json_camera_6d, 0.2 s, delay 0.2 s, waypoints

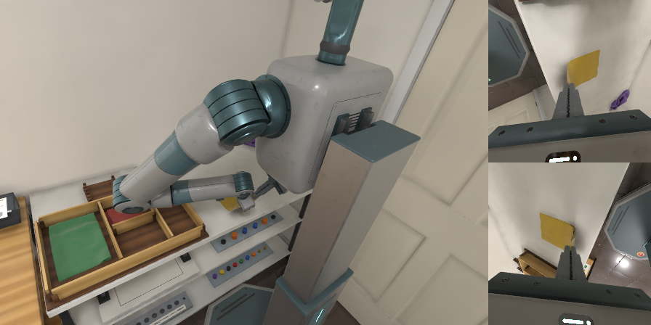R 49 146 1183, -65 57 50, 48 82 -31, 2. L -14 167 1130, -3 37 93, -48 -82 31, 2. Base. Camera 855, 12 -82 -56
{"right": {"position": [0.049, 0.146, 1.183], "rotation": [0.586, -0.036, 0.810, 0.480, 0.821, -0.311], "gripper": 0.002}, "left": {"position": [-0.014, 0.167, 1.130], "rotation": [-0.877, 0.436, -0.201, -0.479, -0.822, 0.307], "gripper": 0.002}, "base": [0.000, 0.000, 0.000]}

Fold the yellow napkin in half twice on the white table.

{"right": {"position": [0.040, 0.131, 1.189], "rotation": [0.613, -0.006, 0.790, 0.524, 0.751, -0.402], "gripper": 0.000}, "left": {"position": [-0.024, 0.151, 1.135], "rotation": [-0.855, 0.468, -0.225, -0.519, -0.754, 0.402], "gripper": 0.000}, "base": [0.000, 0.000, -0.001]}
